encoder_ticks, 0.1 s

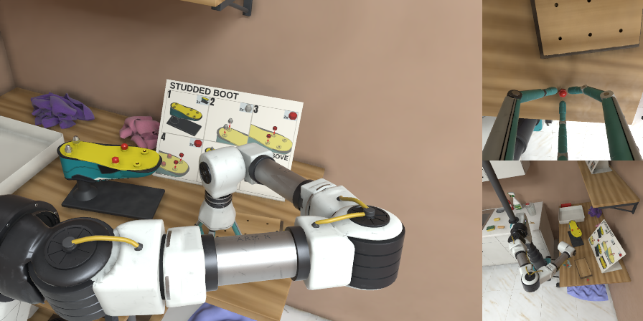R joints 105 69 -115 119 -94 76 -13, 407 -275 24, 0 0 -100, -47 -88 0, 27, tips 0 -20 199, 17 10 199, -17 10 199. Torso joints 302. Camera -238 -471 840, 78 19 -60, 29 -95 8
3246,2836,745,3398,983,2912,1900,27,0,-20,199,17,10,199,-17,10,199,302

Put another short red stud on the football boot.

3233,2834,741,3394,972,2899,1901,26,0,-19,200,16,10,200,-16,10,200,302
